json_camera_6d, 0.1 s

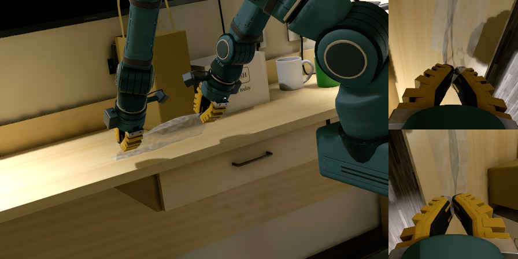R 25 -39 1564, -34 72 60, -48 -69 55, 0. L -156 26 1482, -17 69 70, 48 68 -55, 0. Camera 444, -14 -96 -26
{"right": {"position": [0.025, -0.039, 1.564], "rotation": [-0.808, 0.100, -0.581, -0.479, -0.685, 0.548], "gripper": 0.000}, "left": {"position": [-0.156, 0.026, 1.482], "rotation": [0.862, -0.241, 0.446, 0.478, 0.681, -0.555], "gripper": 0.000}}

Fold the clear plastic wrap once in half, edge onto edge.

{"right": {"position": [0.021, -0.041, 1.571], "rotation": [-0.821, 0.088, -0.564, -0.486, -0.625, 0.611], "gripper": 0.000}, "left": {"position": [-0.162, 0.022, 1.489], "rotation": [0.863, -0.234, 0.447, 0.485, 0.626, -0.610], "gripper": 0.000}}
